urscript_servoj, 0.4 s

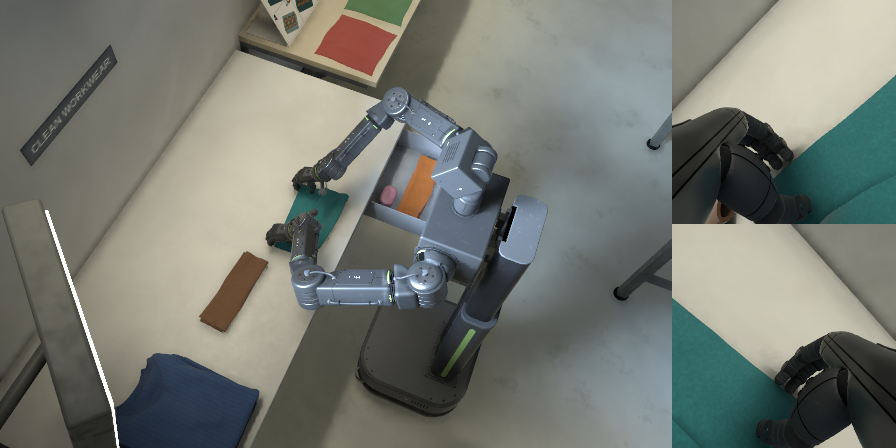R joints 83 32 -122 88 35 -42 90, 582 -152 819, 0 0 -100, 100 6 0, 34, tips 13 16 104, 18 62 105, 4 63 106, -11 63 102, -23 65 92. L joints 75 22 -110 86 34 -59 93, 570 60 821, 0 -1 -100, -100 -6 0, 34, tips 13 -16 104, 18 -62 106, 3 -63 105, -11 -63 102, -23 -65 92. Torso joints 761. Base. Camera 85 891 2641, 16 -46 -87, -92 -39 3
servoj([1.4441, 0.5671, -2.1346, 1.5328, 0.6154, -0.7316, 1.5677]) # right
rq_move(147) # right
set_thumb([0.013, 0.016, 0.104]) # right
set_index([0.018, 0.062, 0.105]) # right
set_middle([0.004, 0.063, 0.106]) # right
set_ring([-0.011, 0.063, 0.102]) # right
set_little([-0.023, 0.065, 0.092]) # right
servoj([1.3024, 0.3841, -1.9175, 1.4928, 0.5974, -1.0265, 1.6301]) # left
rq_move(148) # left
set_thumb([0.013, -0.016, 0.104]) # left
set_index([0.018, -0.062, 0.106]) # left
set_middle([0.003, -0.063, 0.105]) # left
set_ring([-0.011, -0.063, 0.102]) # left
set_little([-0.023, -0.065, 0.092]) # left
set_torso([0.761])
set_base([0.000, 0.000, 0.0000])

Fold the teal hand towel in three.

servoj([1.4301, 0.5630, -2.1327, 1.5187, 0.6051, -0.7247, 1.5713]) # right
servoj([1.2912, 0.3776, -1.9185, 1.4770, 0.5896, -1.0184, 1.6317]) # left
rq_move(149) # left
set_thumb([0.013, -0.017, 0.104]) # left
set_ring([-0.010, -0.063, 0.102]) # left
set_little([-0.023, -0.065, 0.091]) # left
set_base([0.000, 0.000, -0.0001])
